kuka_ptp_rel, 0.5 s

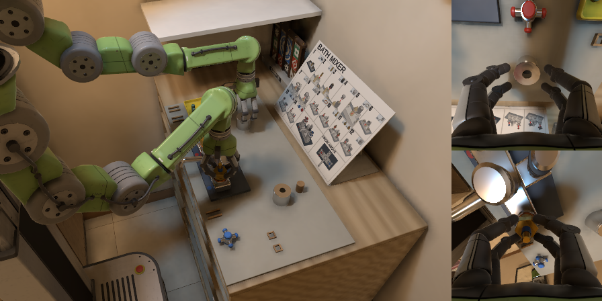R joints -24 5 31 76 119 149 169, 487 -22 93, 0 0 -100, 90 -44 0, 22, tips 19 -20 146, 18 18 145, -18 19 146, -18 -19 145. L joints 3 37 31 19 34 -106 -59, 657 224 74, 0 0 -100, -1 100 0, 55, tips 19 36 146, 18 -35 147, -18 -35 146, -18 35 147. Torso joints 835. Base. Camera 280 -682 896, 22 66 -72, 95 -32 0

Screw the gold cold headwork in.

R: PTP_REL {A1 0.40, A2 -4.25, A3 9.39, A4 -5.58, A5 1.17, A6 -1.58, A7 -42.10}
R: GRIP(36.3)
R: SET_thumb({thumb_x -0.2, thumb_y -4.6, thumb_z 1.3})
R: SET_index({index_x 0.0, index_y 6.4, index_z 0.9})
R: SET_middle({middle_x 0.0, middle_y 5.4, middle_z 0.9})
R: SET_ring({ring_x 0.0, ring_y -6.6, ring_z 1.4})
L: PTP_REL {A1 0.01, A2 0.09, A3 -0.10, A4 -0.03, A5 -0.01, A6 0.04, A7 -0.03}
L: GRIP(55.1)
